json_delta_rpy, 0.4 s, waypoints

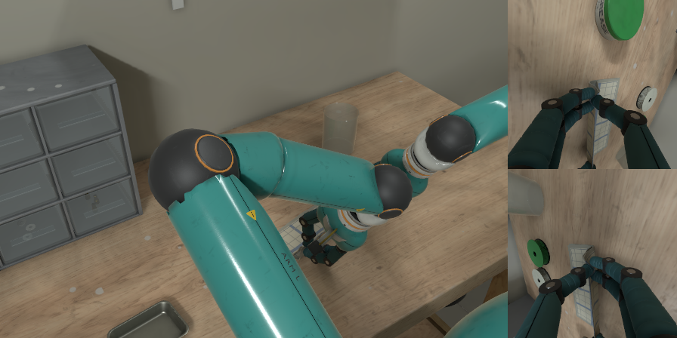R 494 -144 40, 52 9 -85, -83 -19 -53, 0, tips 0 -7 146, 12 5 147, -12 4 147. L 454 24 38, 51 10 -85, 83 19 52, 0, tips 0 7 145, 12 -4 146, -12 -4 147. Camera -51 435 715, 68 -40 -62, -52 -85 -2

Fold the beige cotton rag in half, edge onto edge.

{"right": {"position": {"x": -16.7, "y": -3.3, "z": -16.4}, "rotation": {"roll": 1.1, "pitch": -2.7, "yaw": 0.0}, "thumb": {"thumb_x": 0.0, "thumb_y": 17.7, "thumb_z": -8.9}, "index": {"index_x": 0.0, "index_y": -14.6, "index_z": -6.9}, "middle": {"middle_x": 0.0, "middle_y": -13.4, "middle_z": -5.9}}, "left": {"position": {"x": -15.6, "y": -1.7, "z": -15.7}, "rotation": {"roll": 0.6, "pitch": -2.5, "yaw": 0.0}, "thumb": {"thumb_x": 0.0, "thumb_y": -16.0, "thumb_z": -8.6}, "index": {"index_x": 0.0, "index_y": 11.7, "index_z": -5.5}, "middle": {"middle_x": 0.0, "middle_y": 13.2, "middle_z": -6.1}}}
